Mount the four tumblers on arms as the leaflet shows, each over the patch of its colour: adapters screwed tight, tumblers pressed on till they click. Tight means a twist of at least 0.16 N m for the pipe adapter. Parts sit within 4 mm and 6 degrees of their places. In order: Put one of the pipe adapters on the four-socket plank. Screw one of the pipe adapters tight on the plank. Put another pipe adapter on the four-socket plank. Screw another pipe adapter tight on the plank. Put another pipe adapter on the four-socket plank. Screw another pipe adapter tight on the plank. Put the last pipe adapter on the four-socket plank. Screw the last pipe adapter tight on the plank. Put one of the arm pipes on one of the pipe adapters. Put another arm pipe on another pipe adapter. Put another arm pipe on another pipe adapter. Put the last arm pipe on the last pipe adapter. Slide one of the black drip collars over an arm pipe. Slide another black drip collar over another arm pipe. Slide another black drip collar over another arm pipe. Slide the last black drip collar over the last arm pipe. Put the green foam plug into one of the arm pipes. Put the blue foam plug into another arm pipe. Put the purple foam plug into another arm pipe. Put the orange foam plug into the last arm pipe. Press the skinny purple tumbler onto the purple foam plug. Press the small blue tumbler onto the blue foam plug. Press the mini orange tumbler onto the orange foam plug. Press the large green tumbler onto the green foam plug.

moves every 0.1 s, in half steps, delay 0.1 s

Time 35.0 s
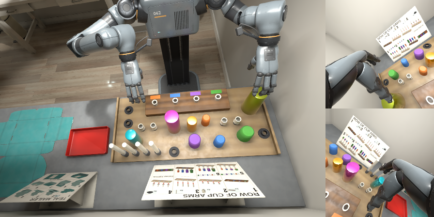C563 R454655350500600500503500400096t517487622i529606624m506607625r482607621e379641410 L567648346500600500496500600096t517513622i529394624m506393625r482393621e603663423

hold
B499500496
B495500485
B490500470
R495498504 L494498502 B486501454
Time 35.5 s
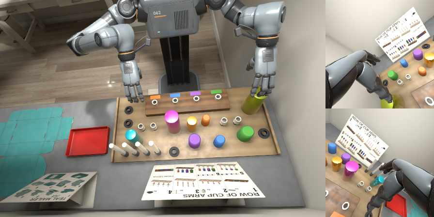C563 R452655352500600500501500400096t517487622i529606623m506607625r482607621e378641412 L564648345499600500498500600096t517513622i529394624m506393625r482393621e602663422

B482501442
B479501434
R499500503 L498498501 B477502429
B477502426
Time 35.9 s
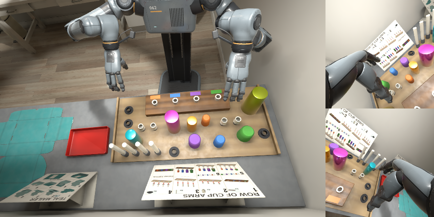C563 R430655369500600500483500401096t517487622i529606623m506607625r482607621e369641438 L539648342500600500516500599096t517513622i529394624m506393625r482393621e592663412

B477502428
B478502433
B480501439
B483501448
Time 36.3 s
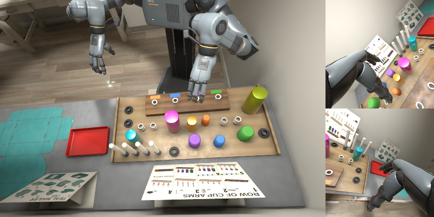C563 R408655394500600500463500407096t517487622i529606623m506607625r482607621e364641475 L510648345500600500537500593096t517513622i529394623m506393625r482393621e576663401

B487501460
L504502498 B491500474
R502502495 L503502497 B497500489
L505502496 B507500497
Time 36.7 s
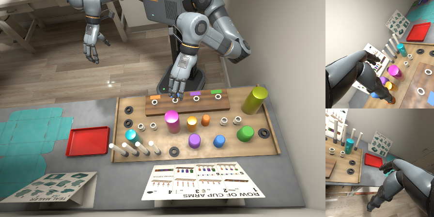C563 R400655409500600500453500412096t517487622i529606623m506607625r482607621e365641497 L496648349500600500546500589096t517513622i529394623m506393625r482393621e566663397

B522500497
B537500493
B549500490
R492506491 B553500489
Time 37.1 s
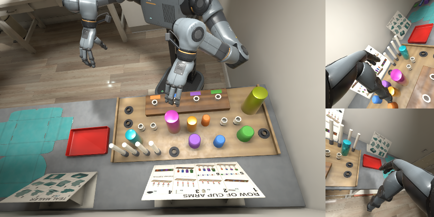C563 R395654400499600499452499412096t517487622i529606623m506607625r482607621e361641491 L491647339499600500547500588096t517513622i529394623m506393625r482393621e561663389

B553499489
B546499490
B535500493
B518500499
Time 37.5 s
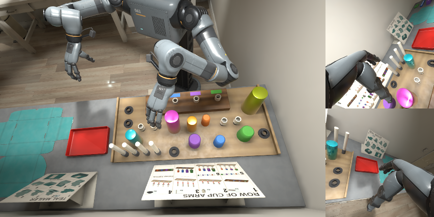C563 R381655383500600500449500414096t517487622i529606623m506607625r482607621e350641476 L475648319500600501550500587096t517513622i529394623m506393625r482393621e547663368

B506500504
B501500514
B502500529
R503500497 L502500499 B504500543
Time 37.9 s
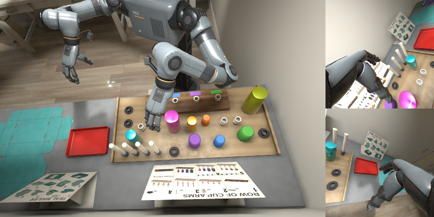C563 R382654379500600500451500413096t517487622i529606623m506607625r482607621e348641470 L477647318500600500548500588096t517513622i529394623m506393625r482393621e546663364

L501504493 B506500555
L504504494 B507500563
B508501570
R503498503 L504498505 B509501575
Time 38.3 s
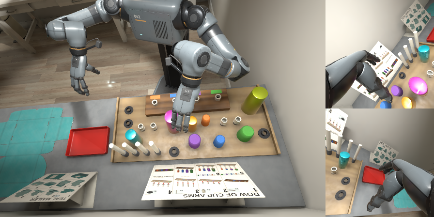C563 R397655361500600500466500406096t517487622i529606623m506607625r482607621e348641448 L501648316500600500533500594096t517513622i529394623m506393625r482393621e560663373

B509501576
B509501575
B508501572
B508501568
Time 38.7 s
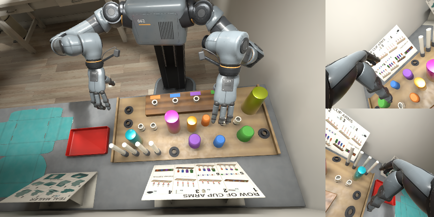C563 R422655342500600500488500401096t517487622i529606623m506607625r482607621e355641416 L534648322500600500511500599096t517513622i529394623m506393625r482393621e578664391

B507501559
L498498501 B505500548
B504500536
R496500502 B503500524
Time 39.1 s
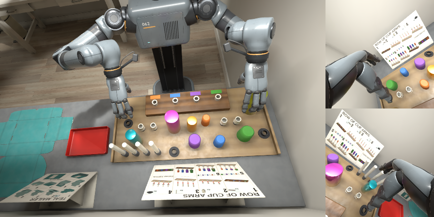C563 R444655332500600500505500400096t517487622i529606623m506607625r482607621e366641392 L557648331499600500494500600096t517513622i529394623m506393625r482393621e590664407

L496498500
R496500500 L496500500
hold
hold
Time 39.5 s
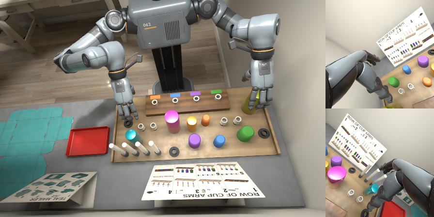C563 R447655331500600500508500400096t517487622i529606623m506607625r482607621e369641387 L560648333499600500491500600096t517513622i529394623m506393625r482393621e592663411

hold
L502500499
hold
hold
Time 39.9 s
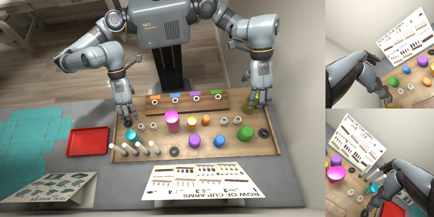C563 R447655331500600500508500400096t517487622i529606623m506607625r482607621e368641387 L560648333499600500491500600096t517513622i529394623m506393625r482393621e592663411

hold
R500498500
R500494500
R500488500e500488500 L500502500e501496506
R500484500e498482501 Le500492511
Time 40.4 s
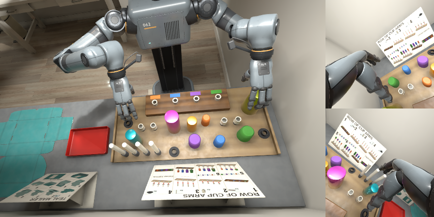C563 R447654331500600500508500400096t517487622i529606623m506607625r482607621e368640387 L560648333500600500491500600096t517513622i529394623m506393625r482393621e592663411

R501480502e500478500 Le501490513
R501478502e500478500 Le499490513
R500472500e500474500 Le500488515
R500470500e500468500 Le501486517
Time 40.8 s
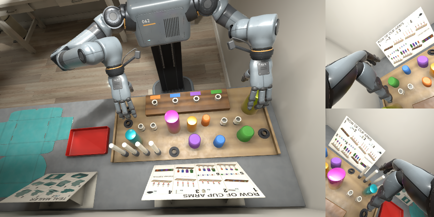C563 R447649331500600500508500400096t517487622i529606623m506607625r482607621e368636387 L560648333499600500491500600096t517513622i529394623m506393625r482393621e592661413

R500468500e498466501 Le499484518
R500462500e500462500 Le498482520
R500460500e500460500 L500502500e499480522
R499460503e500460500 Le499478522
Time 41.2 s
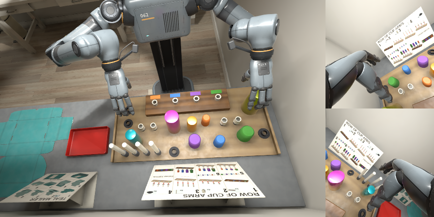C563 R447642331500600500508500400096t517487622i529606623m506607625r482607621e368629387 L560648333499600500491500600096t517513622i529394623m506393625r482393621e592658417

R500458500e500458500 Le499478522
R500454500e500456500 Le499476522
R500454500e500456500 Le498476520
R500454500e500458500 Le498476520
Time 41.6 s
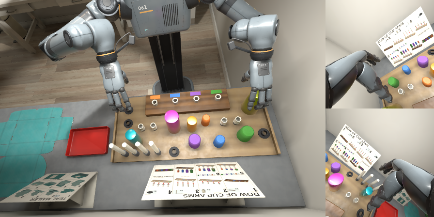C563 R447632331500600500508500400096t517487622i529606623m506607625r482607621e368620387 L560648333499600500491500600096t517513622i529394623m506393625r482393621e591653422

R500454500e502458499 Le498476520
R500456500e502458499 Le497476519
R500460500e500462500 L500500500e497476519
R500462500e500462500 Le495474519
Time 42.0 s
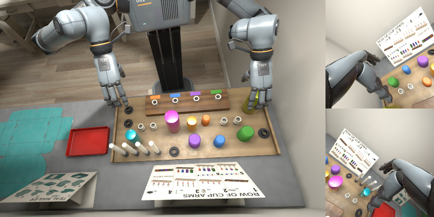C563 R447623331500600500508500400096t517487622i529606623m506607625r482607621e369610387 L560648333499600500491500600096t517513622i529394623m506393625r482393621e591648426

R500462500e498460501 Le495472519
R498462501e499460503 L500500500e495472519
R498466501e499462503 Le495472519
R501468502e499464503 Le496472517
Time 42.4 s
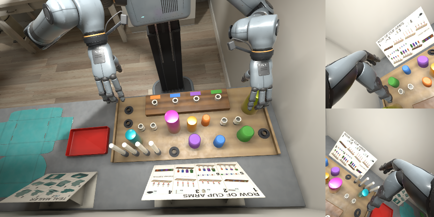C563 R447614331500600500508500400096t517487622i529606623m506607625r482607621e369602387 L560648333499600500491500600096t517513622i529394623m506393625r482393621e590642430

R501472502e500470500 Le497476514
R500476500e500476500 Le496482511
R500480500e500480500 Le497486508
R500484500e500484500 L500498500
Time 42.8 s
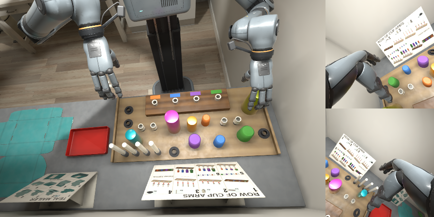C563 R447609331500600500508500400096t517487622i529606623m506607625r482607621e368595387 L560648333499600500491500600096t517513622i529394623m506393625r482393621e589637433

R500488500e500488500
R500492500
hold
hold
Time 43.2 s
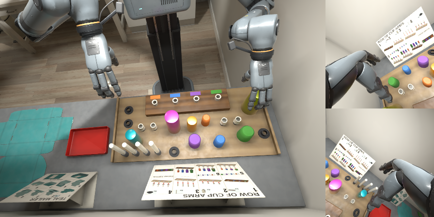C563 R447607331500600500508500400096t517487622i529606623m506607625r482607621e368593387 L560648333499600500491500600096t517513622i529394623m506393625r482393621e589635434

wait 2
R503504501504502498500
R511512504508506494500e505496496
R520520506513510490500e507496491 Le500500500
R527530508520516487500e510494487
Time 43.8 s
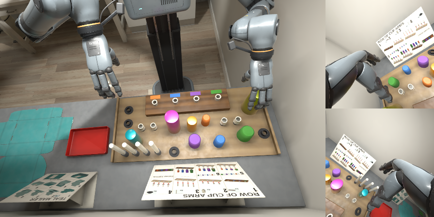C563 R448608331502600503506503400096t517487622i529606623m506607625r482607621e369593387 L560648333499600500491500600096t517513622i529394623m506393625r482393621e589635434

R533540512528524484500e514494483
R539544514531532482500e519494479
R540552517539538483500e523492477 Le500502500
R542558521542546486500e526490474
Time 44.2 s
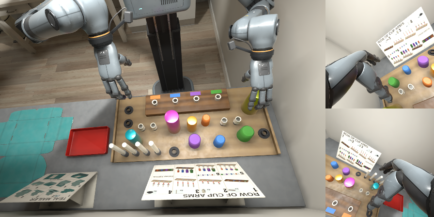C563 R455616334515597520490521403096t517487622i529606623m506607625r482607621e372591383 L560648333499600500491500600096t517513622i529394623m506393625r482393621e589635434

R538562523544554490500e525482476
R534566522546560495500e526486475
R526564519545568502500e532478473
R514570518544576511500e532478473
